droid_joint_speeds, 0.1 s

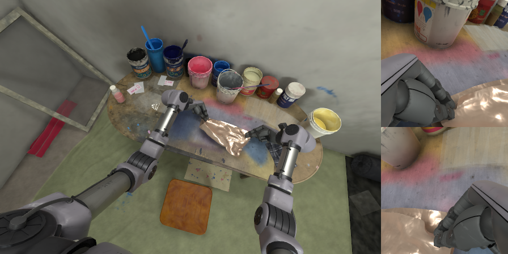R joints 34 1 65 41 -86 28, 592 -114 547, -39 76 -52, 85 7 -53, 0, tips 15 40 126, 21 49 125, 5 49 127, -12 43 56, -28 40 51. L joints 29 1 71 42 -77 15, 599 115 533, -27 -72 -64, -95 11 28, 0, tips 14 -41 125, 21 -51 126, 5 -47 125, -12 -43 56, -28 -40 51. Torso joints 157. Base. Camera 215 25 1248, 38 18 -91, 42 -91 0

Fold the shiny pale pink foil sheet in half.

[-0.03, -0.01, 0.01, -0.01, 0.01, -0.01, 1.00, 0.000, 0.000, 0.000, 0.000, 0.000, 0.000, 0.000, 0.000, 0.000, 0.000, 0.000, 0.000, 0.000, 0.000, 0.000, -0.14, -0.04, 0.12, -0.09, 0.19, -0.19, 1.00, 0.000, 0.000, 0.000, 0.000, 0.000, 0.000, 0.000, 0.000, 0.000, 0.000, 0.000, 0.000, 0.000, 0.000, 0.000, 0.000, 0.000, 0.000, 0.00]
